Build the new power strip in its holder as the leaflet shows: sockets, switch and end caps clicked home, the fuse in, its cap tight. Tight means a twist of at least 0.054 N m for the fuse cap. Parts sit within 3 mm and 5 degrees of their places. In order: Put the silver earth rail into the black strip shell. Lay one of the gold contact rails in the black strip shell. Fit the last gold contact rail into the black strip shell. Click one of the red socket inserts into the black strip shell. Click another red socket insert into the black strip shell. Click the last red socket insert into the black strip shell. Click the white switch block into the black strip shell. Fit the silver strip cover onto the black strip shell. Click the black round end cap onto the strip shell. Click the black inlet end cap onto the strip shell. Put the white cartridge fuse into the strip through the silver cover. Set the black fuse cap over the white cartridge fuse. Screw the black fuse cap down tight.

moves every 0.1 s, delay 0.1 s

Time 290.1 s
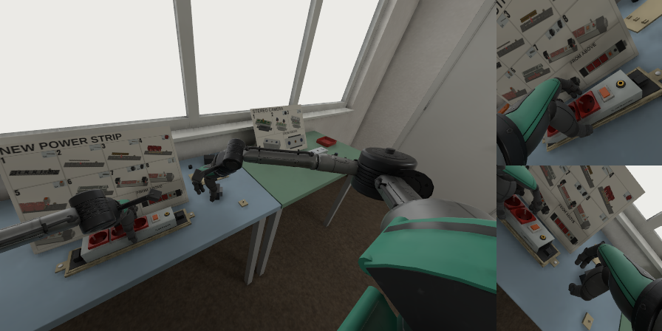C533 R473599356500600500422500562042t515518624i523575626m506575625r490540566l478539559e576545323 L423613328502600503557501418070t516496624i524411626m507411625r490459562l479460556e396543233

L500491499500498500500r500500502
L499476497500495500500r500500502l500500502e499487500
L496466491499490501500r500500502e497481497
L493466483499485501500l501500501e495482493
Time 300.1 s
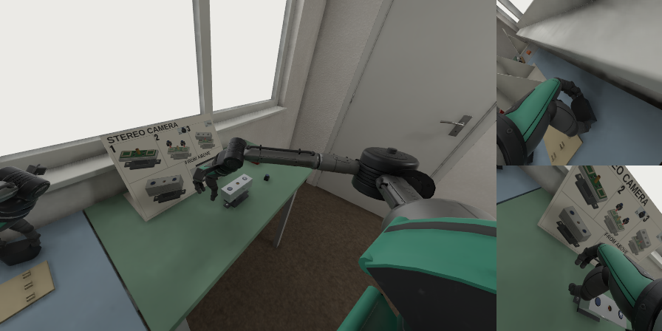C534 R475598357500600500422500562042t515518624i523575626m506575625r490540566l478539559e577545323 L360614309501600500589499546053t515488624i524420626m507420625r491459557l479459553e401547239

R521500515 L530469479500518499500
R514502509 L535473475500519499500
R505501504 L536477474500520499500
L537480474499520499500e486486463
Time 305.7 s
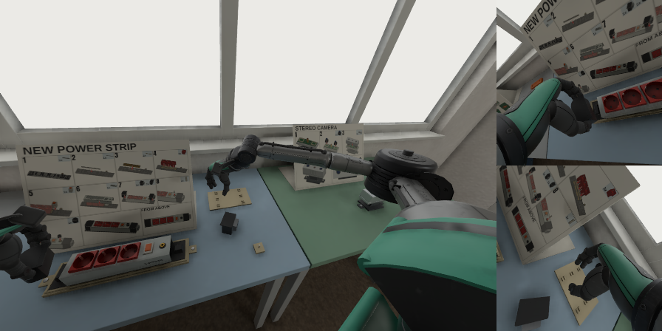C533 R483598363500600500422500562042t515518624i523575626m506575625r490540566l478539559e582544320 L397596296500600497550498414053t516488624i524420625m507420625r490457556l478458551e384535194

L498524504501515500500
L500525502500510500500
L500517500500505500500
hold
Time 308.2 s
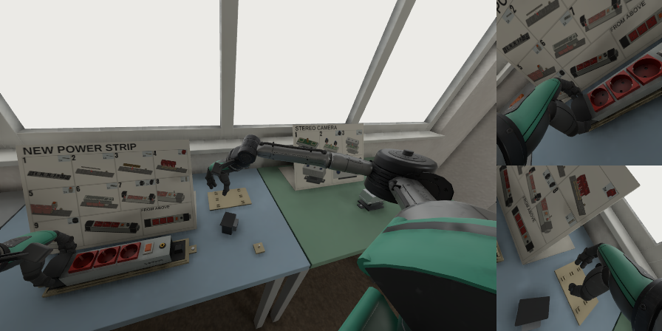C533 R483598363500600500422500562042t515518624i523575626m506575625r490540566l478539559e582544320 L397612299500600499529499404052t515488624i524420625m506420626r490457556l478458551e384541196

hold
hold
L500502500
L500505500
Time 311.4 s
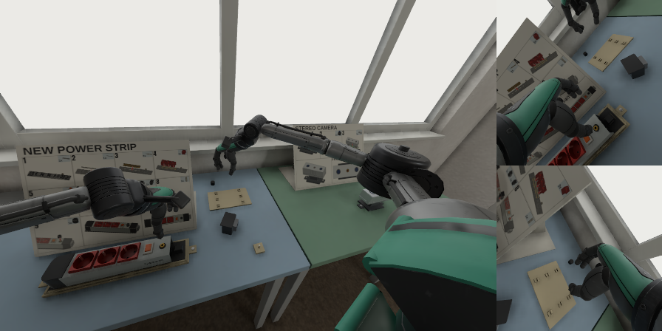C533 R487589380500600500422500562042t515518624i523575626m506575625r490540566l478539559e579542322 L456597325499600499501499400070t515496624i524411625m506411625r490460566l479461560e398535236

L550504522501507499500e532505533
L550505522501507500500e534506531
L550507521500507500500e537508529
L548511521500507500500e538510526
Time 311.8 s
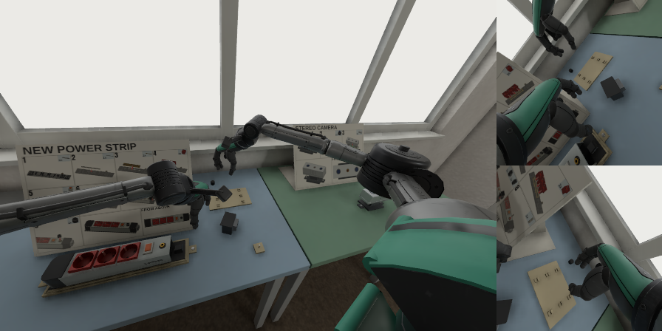C534 R487589380500600500422500562042t515518624i523575626m506575625r490540566l478539559e579542322 L476598334499600499491499400070t515496624i524411625m506411625r490460566l479461559e411537249

L545516520501507500500e537518521
L534522515501506500500e529531513
L522522510501504499500e520535505
L509516505e509524500
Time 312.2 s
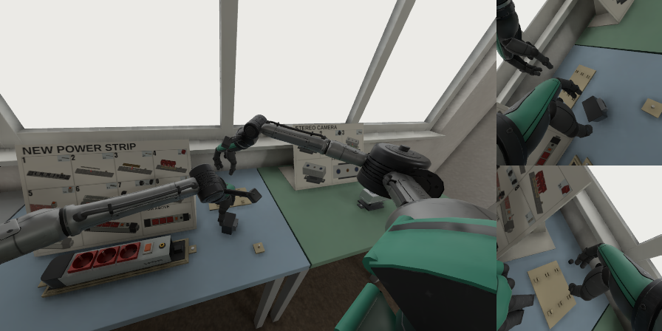C534 R487589380499600500422500562042t515518624i523575626m506575625r490540566l478539559e579542322 L493605341499600498482498402070t515496624i524411625m506411625r490460566l479461559e425544258

hold
hold
hold
hold
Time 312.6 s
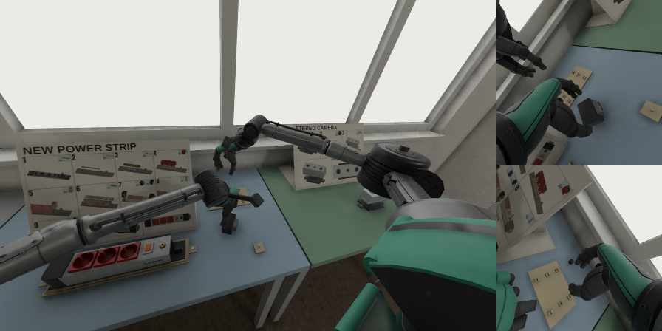C533 R487589380500600500422500562042t515518624i523575626m506575625r490540566l478539559e579542322 L494608342500600499481499402070t515496624i524411625m506411625r490460566l479461559e428550259

L500509499501501500500e501511498
L501518499e502521496
L500520499e503522496
L500516499e503517497
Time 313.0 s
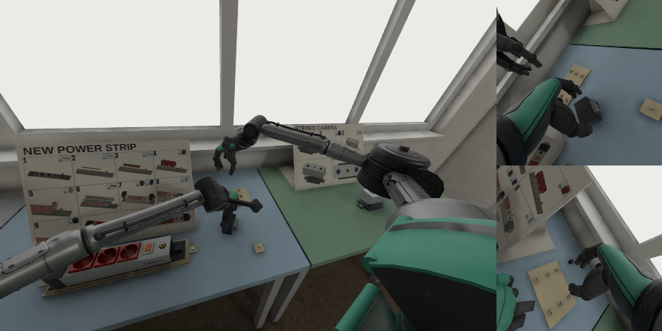C533 R487589380500600500422500562042t515518624i523575626m506575625r490540566l478539559e579542322 L495614342500600500480500402070t515496624i524411625m506411625r490460566l479461559e429556258

L500508500e502509498
hold
hold
hold
Lt500495500i500506500m500505500
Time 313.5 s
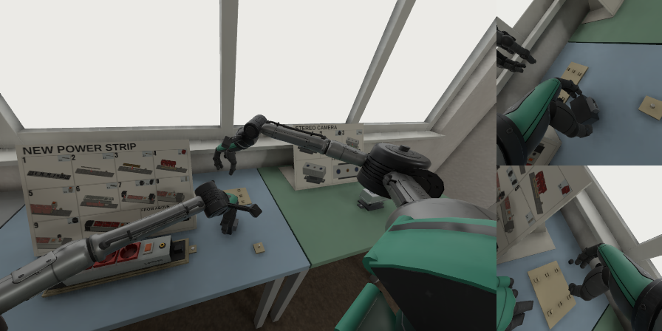C533 R487589380499600500422500562042t515518624i523575626m506575625r490540566l478539559e579542322 L495616342500600500480500402070t515496624i524411625m506411625r490460566l479461559e429558257

hold
Lt500495500i500506500m500505500
Lt500495500i500505500m500505500
Lt500495500i500505500m500505500
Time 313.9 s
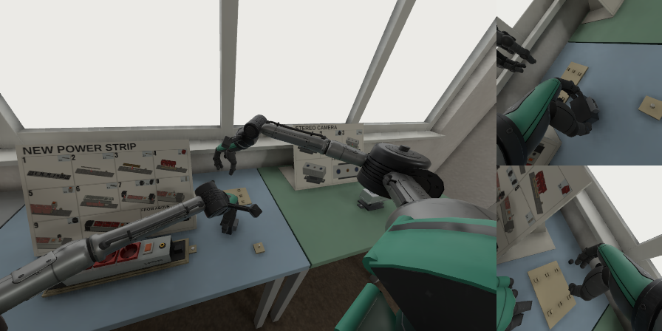C533 R487589380500600500422500562042t515518624i523575626m506575625r490540566l478539559e579542322 L495616342500600500480500402059t515491624i524417625m506416625r490460566l479461559e429558257

Lt500496500i500505500m500505500
Li500502500m500501500
Lt501487499i499505500m500505499r500500498l500500498
Lt501478497i499509499m500509498r500500497
Lt502476496i499511498m500510497r500500497l501500497
Lt502476496i499513498m500512497r500500497
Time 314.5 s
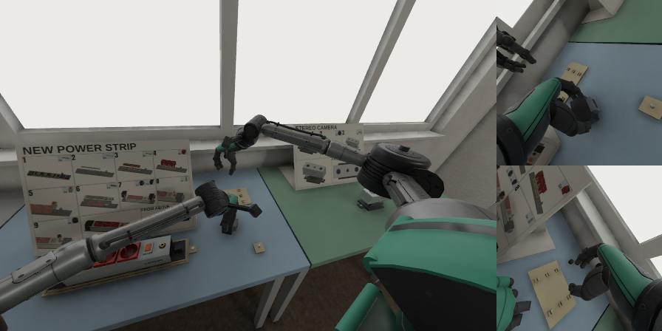C533 R487589380500600500422500562042t515518624i523575626m506575625r490540566l478539559e579542322 L495616342500600500480500402053t515488624i524419625m506419625r490460564l479461558e429558257

Li499513498r500500497l501500498
Lr500500497l500500498
Lr500500497l500500498
hold
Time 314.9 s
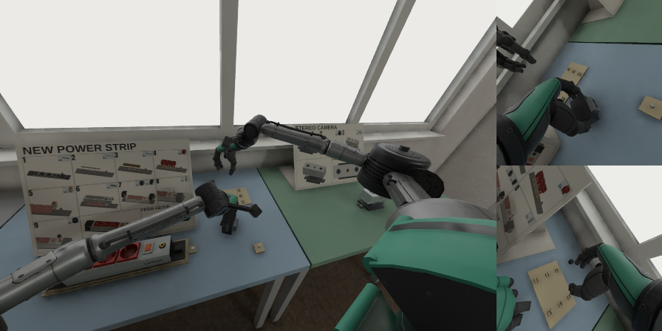C533 R487589380500600500422500562042t515518624i523575626m506575625r490540566l478539559e579542322 L495616342500600500480500402053t515487624i524420625m507420625r490460561l479461555e429558257

L498497498r500499497l500499498
L492485494500495500500
L482472488500490500500
L471468479500486500500r499499499l500499499
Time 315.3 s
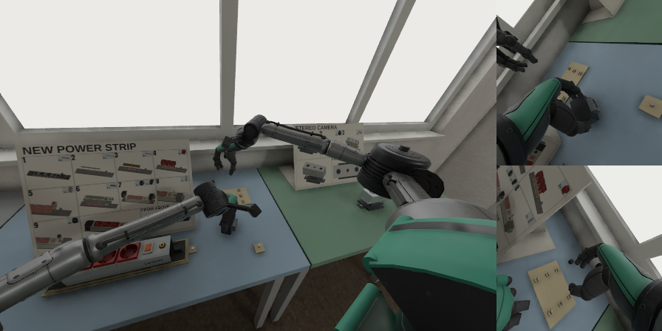C534 R487589380499600500422500562042t515518624i523575626m506575625r490540566l478539559e579542322 L492612340500600500485500401053t515487624i524420625m507420625r490459557l479460552e425557256

L462472472500484499500
L456478468500482499500e462491477
L454482467500482500500t502476496m499512498r500498499l500499499e463491474
L454490466500482500500e466495472
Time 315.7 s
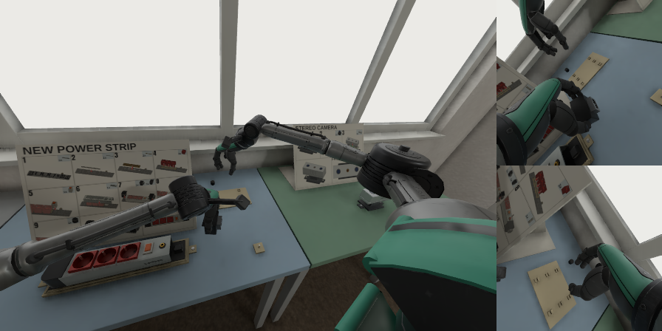C533 R487589380499600500422500562042t515518624i523575626m506575625r490540566l478539559e579542322 L479603331501600501504501400053t515487624i524420625m507420625r490459557l478459552e414554250

L457499467499483500500e471500471
L469514477499487500500e482506478
L484523488499492500500e493510488
L495521495
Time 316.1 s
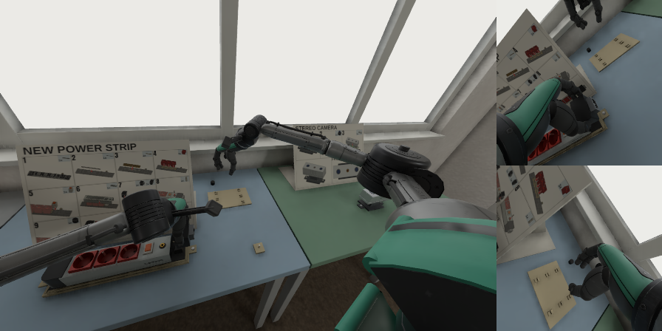C533 R487589380499600500422500562042t515518624i523575626m506575625r490540566l478539559e579542322 L463602319501600502526502404053t515488624i524420625m506420625r490457556l478458551e403554239

hold
hold
hold
hold
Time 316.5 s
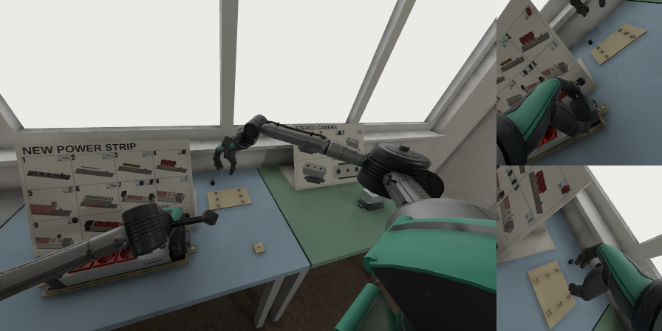C534 R487589380500600500422500562042t515518624i523575626m506575625r490540566l478539559e579542322 L462607318501600501529501404053t515488624i524420625m506420625r490457556l478458551e402556237

hold
L499500500
L498500499
L496501498501500501500
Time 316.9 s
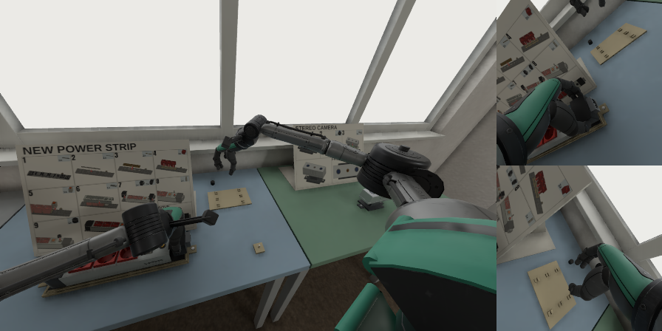C533 R487589380500600500422500562042t515518624i523575626m506575625r490540566l478539559e579542322 L461607318501600501529501404053t515488624i524420625m506420625r490457556l478458551e402556237

L495501498
L496502498
L498503499
L500505500
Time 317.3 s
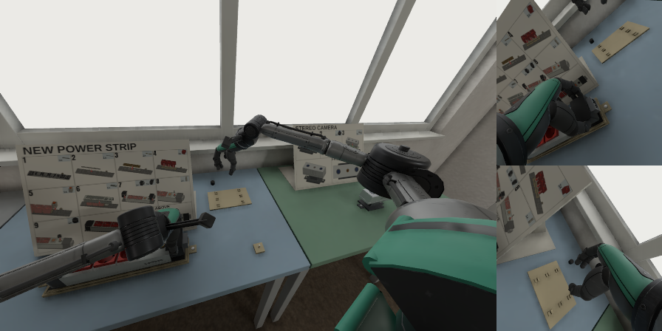C533 R487589380500600500422500562042t515518624i523575626m506575625r490540566l478539559e579542322 L460608317500600502529502404053t515488624i524420625m506420625r490457556l478458551e401557236

L500506501
L500506500
L500506500
L500506500
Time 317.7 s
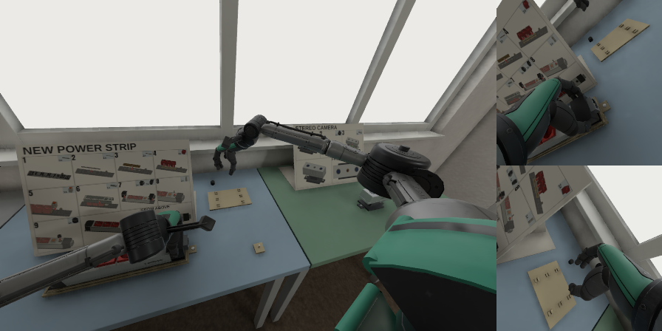C533 R487589380500600500422500562042t515518624i523575626m506575625r490540566l478539559e579542322 L460610317500600502529502404053t515488624i524420625m506420625r490457556l478458551e402558236

L500506500t501475496
L500504500
hold
hold
